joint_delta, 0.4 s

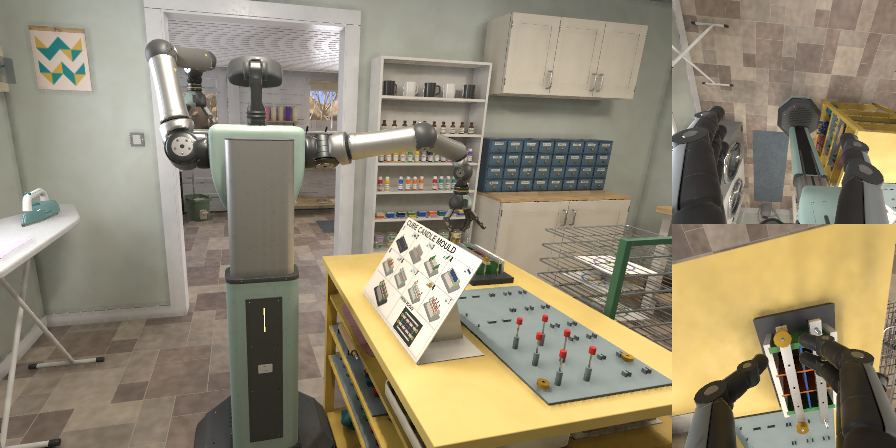R joints 61 118 -87 69 -72 19 143, 82 -815 990, -1 -2 -100, -13 -99 2, 35, tips 0 -27 145, 23 25 147, 0 25 146, -23 100 131. L joints 159 15 -145 83 -83 66 -143, 508 226 1361, 0 0 -100, 0 -100 0, 126, tips 0 76 145, 23 -74 147, 0 -74 147, -23 -74 147. Torso joints 785. Base. Camera -1349 66 1432, 94 -23 -26, -24 -97 3

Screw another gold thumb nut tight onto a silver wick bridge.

R502504497502502501498499t500500500i500500500m500500500r500503497 L506505504508499498504500 B486501500
